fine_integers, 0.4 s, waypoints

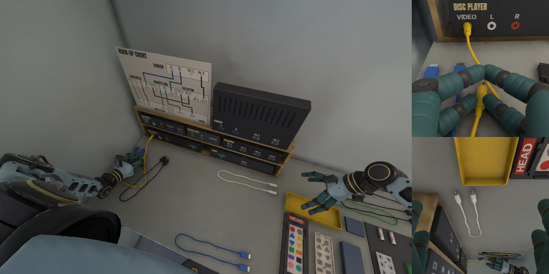R 516 -192 922, -4 50 -87, -100 -8 0, 112, tips 19 -66 131, 19 66 131, -19 66 131, -19 -66 131. L 409 532 829, 95 2 -31, 2 -100 0, 0, tips 18 8 128, 19 -2 126, -19 -10 129, -19 10 129. Base. Head 26 49. Camera 124 35 1520, 59 29 -75, 43 -90 0
51568,-19234,92177,-20131,18567,5437,11170,1858,-6587,13115,1857,6575,13119,-1857,6571,13121,-1857,-6573,13120,40861,53194,82948,-25325,-239,-18377,0,1808,787,12751,1857,-177,12586,-1857,-1007,12866,-1857,1006,12899,0,0,0,4492,8501

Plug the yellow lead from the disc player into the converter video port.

51522,-19220,92216,-20133,18570,5433,11170,1858,-6583,13117,1857,6567,13123,-1857,6567,13123,-1857,-6567,13123,40583,53771,86701,-24584,-1974,-17824,0,1819,-903,11764,1857,2114,10916,-1857,2228,10675,-1857,-2298,10598,-1,1,2,4482,8497
